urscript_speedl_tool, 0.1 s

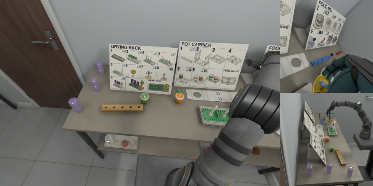R 572 457 416, 0 100 0, 96 0 27, 38, tips 13 14 104, 18 64 105, 4 64 105. Base. Head 5 50. Camera 679, 0 77 64, 100 0 0

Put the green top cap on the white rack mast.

speedl(in_tool([0.157, -0.113, 0.018, -0.02, -0.01, -0.53]), a=5)
rq_move(135)
set_thumb([0.000, 0.000, 0.000])
set_index([0.000, 0.000, 0.000])
set_middle([0.000, 0.000, 0.000])
set_base([0.000, 0.000, 0.00])
set_head([0.00, 0.00])
